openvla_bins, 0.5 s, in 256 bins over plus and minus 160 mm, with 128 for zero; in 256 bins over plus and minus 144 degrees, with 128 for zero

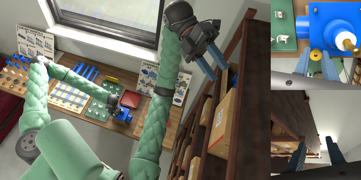R 212 -49 501, 41 83 -38, 20 -49 -85, 40. L -162 187 1505, -1 54 84, 83 47 -30, 23. Base. Camera 1482, 1 -55 -84

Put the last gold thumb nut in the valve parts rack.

128 128 128 128 128 128 94 128 128 128 128 98 82 34 128 128 128
